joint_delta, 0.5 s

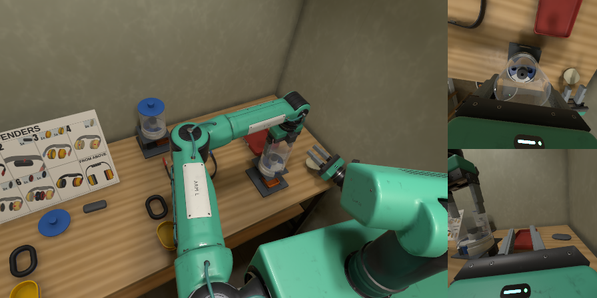R joints -11 18 13 108 -67 32 -86, 570 -334 142, 88 45 18, 45 -89 0, 33. L joints 89 -4 -91 74 -91 89 -91, 565 -157 208, 0 0 -100, 19 -98 0, 100. Torso joints 671. Base. Camera 10 311 995, 58 -26 -77, -29 -95 10

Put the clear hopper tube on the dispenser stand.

L494501495501495494501494 B500500500
